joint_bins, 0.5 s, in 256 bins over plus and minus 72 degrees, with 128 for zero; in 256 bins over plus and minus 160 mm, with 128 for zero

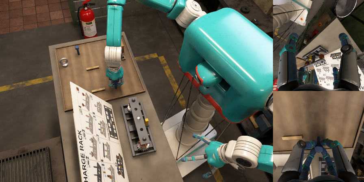R joints 108 64 -124 112 -76 51 119, 424 -286 69, 0 0 -100, -45 89 0, 18, tips 0 -15 123, 16 0 123, 0 16 124, -15 0 123. L joints 123 88 -119 138 -74 44 134, 351 231 188, 18 -36 -92, 33 90 -28, 126, tips 0 73 123, 73 0 123, 0 -73 123, -73 0 123. Torso joints 453. Camera 699 290 1005, -31 -43 -85, -85 53 3

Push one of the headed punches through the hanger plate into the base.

132 131 130 129 132 133 126 3 128 133 125 121 128 123 128 121 124 134 128 124 128 128 128 128 128 128 128 255 128 128 128 128 128 128 128 128 128 128 128 128 128
